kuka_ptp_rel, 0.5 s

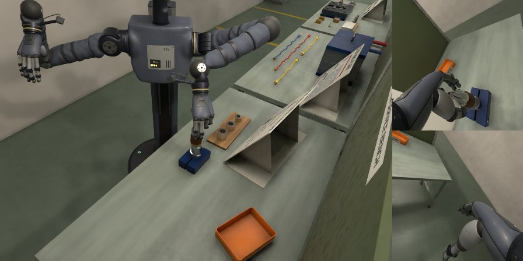R joints -3 72 61 126 90 -114 21, 319 -446 286, 0 0 -100, 100 0 0, 96, tips 15 -12 123, 21 106 124, 4 106 125, -13 107 122, -28 104 102. L joints 130 38 -125 116 76 -63 86, 533 151 178, -1 0 -100, -100 -9 0, 49, tips 15 -15 124, 24 -79 126, 6 -79 125, -10 -40 61, -22 -39 56. Torso joints 654. Base. Camera 1279 80 838, -75 7 -66, 5 100 5

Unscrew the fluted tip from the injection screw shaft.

R: PTP_REL {A1 0.01, A2 0.10, A3 -0.04, A4 -0.02, A5 0.04, A6 0.04, A7 0.07}
L: PTP_REL {A1 -9.98, A2 11.54, A3 9.93, A4 -7.10, A5 22.34, A6 14.03, A7 -67.30}
L: GRIP(49.2)
L: SET_ring({ring_x 0.1, ring_y 0.2, ring_z 3.7})
L: SET_little({little_x 0.3, little_y 0.0, little_z 1.5})
